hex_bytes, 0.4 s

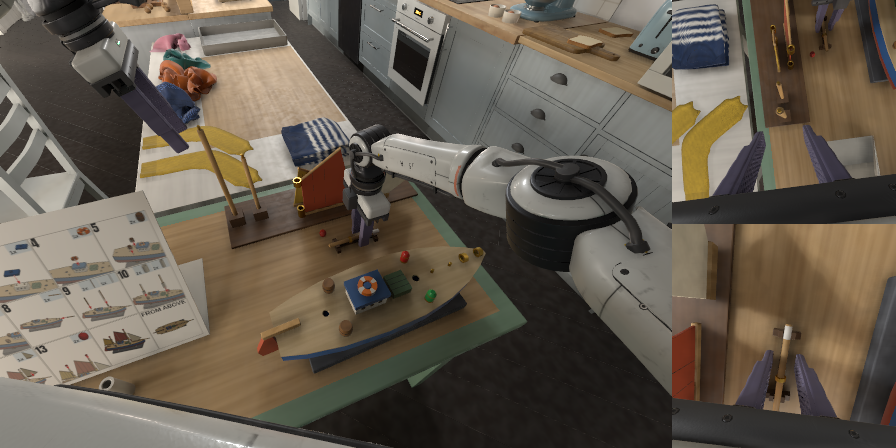R 60 548 413, -1 100 0, 36 0 -93, 32. L -294 295 456, 25 96 9, 37 0 -93, 56. Base. Head 9 51. Camera 572, 0 77 63, 100 0 0

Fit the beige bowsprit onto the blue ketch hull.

800800800800800800CBF8008008008008008008FE800800800800800
